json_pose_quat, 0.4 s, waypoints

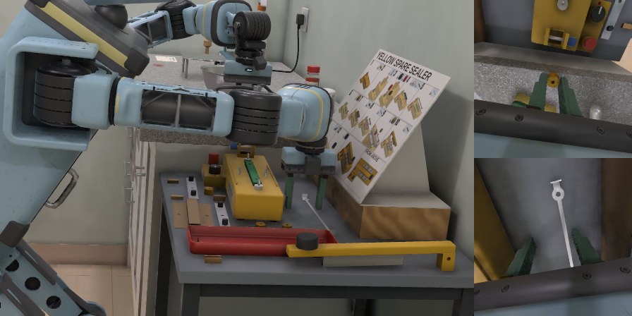R 575 -8 12, 0 0 -100, 100 5 0, 58. L 457 239 157, 0 0 -100, -100 3 0, 19. Base. Camera 217 -1636 536, 12 96 -25, 99 -10 9
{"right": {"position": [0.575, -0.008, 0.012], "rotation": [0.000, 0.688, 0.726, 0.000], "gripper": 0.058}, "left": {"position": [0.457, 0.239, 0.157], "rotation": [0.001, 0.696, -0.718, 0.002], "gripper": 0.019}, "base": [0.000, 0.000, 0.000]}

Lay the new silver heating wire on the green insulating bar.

{"right": {"position": [0.575, -0.008, 0.010], "rotation": [0.003, 0.687, 0.727, -0.001], "gripper": 0.000}, "left": {"gripper": 0.014}}
